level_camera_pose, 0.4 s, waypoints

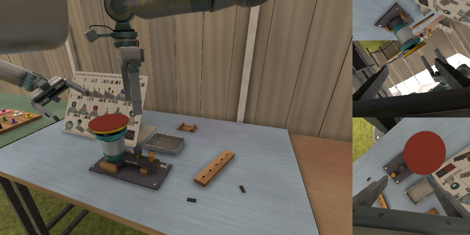R -139 198 543, -1 100 0, -40 0 92, 120. L -380 225 619, 83 19 -53, 56 -42 72, 122. Base. Camera 431, -1 42 91, 100 2 0
R465550386499600500460500592120 L405556405583519447556458572122 B500500500

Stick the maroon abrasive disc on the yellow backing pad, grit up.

R484547387499600500483500599128 L399553409583519447556458572126
